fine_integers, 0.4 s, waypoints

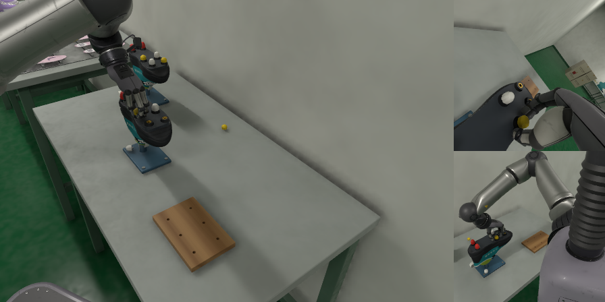R 391 -258 183, 0 0 -100, -45 -89 0, 25, tips 12 21 105, 20 59 106, 6 58 105, -9 34 55. Base. Camera -194 -743 619, 73 31 -61, 40 -92 2
39131,-25810,18256,30532,-7262,70,2495,1211,2085,10477,1965,5851,10556,560,5828,10496,-868,3382,5492,0,0,0

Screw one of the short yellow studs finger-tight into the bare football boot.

39035,-25759,18288,30581,7035,59,1470,1212,2685,10477,1965,5252,10557,560,5428,10496,-870,3394,5414,33,78,11
